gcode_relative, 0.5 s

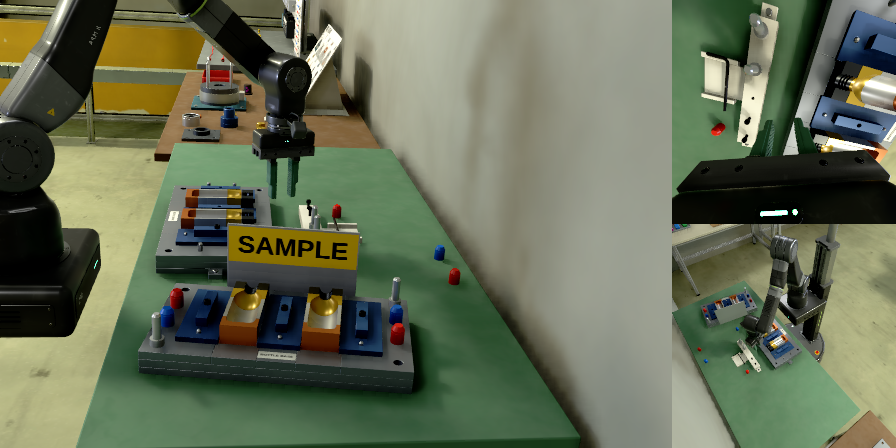R 506 185 942, 0 0 -100, -94 -33 0, 29. Base. Camera 423 -1146 1412, 13 92 -37, 99 -12 6

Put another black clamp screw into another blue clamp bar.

G91 G1 X52.5 Y59.5 Z-20.1 A-0.2 B0.1 C34.5 S28.5
